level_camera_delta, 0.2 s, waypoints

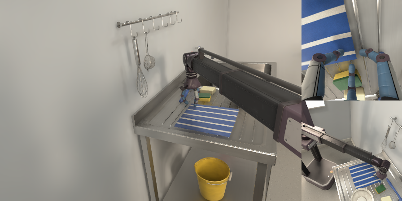R 175 514 1024, 0 100 0, -28 0 96, 45, tips 0 -30 147, 26 15 147, -26 15 147. Camera 1428, -5 42 91, 99 12 0

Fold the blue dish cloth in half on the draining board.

R500504500500500500501t500500500i500500500m500500500
